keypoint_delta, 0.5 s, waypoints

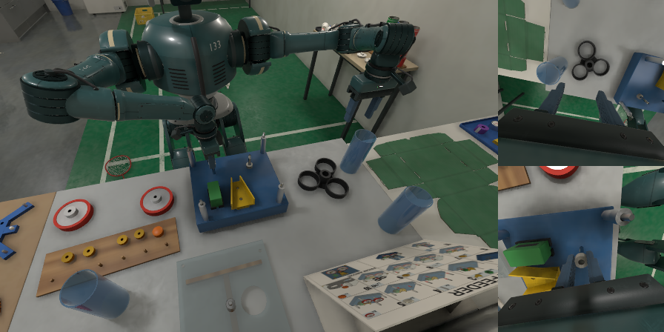R -123 564 505, 0 100 0, -37 0 93, 21. L 329 401 546, 0 100 0, -97 0 -26, 60. Base. Camera 693, 1 76 65, 100 -1 0

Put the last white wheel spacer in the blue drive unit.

R501507500492500520508500481 L500500500 B500500500
